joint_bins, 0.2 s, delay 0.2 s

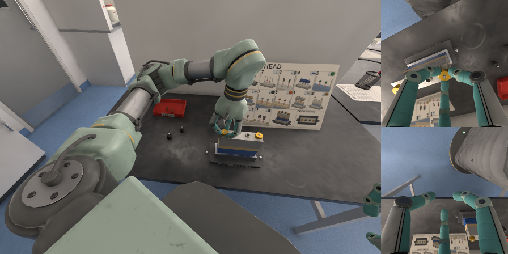R joints 94 46 -60 134 -121 145 126, 326 -204 1032, 0 0 -100, 0 100 0, 41, tips 0 -29 146, 24 14 146, -24 14 146. L joints 86 35 -68 116 -138 141 155, 426 148 968, 0 0 -100, -61 79 0, 19, tips 0 17 146, 14 -8 146, -16 -9 146. Torso joints 296. Base. Head 37 46. Camera 89 48 1332, 56 42 -72, 60 -80 0

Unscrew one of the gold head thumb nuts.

128 128 128 128 128 128 128 73 128 128 128 128 128 128 128 128 128 132 128 124 127 135 122 105 35 128 133 129 134 126 130 123 124 130 128 128 128 128 128 128
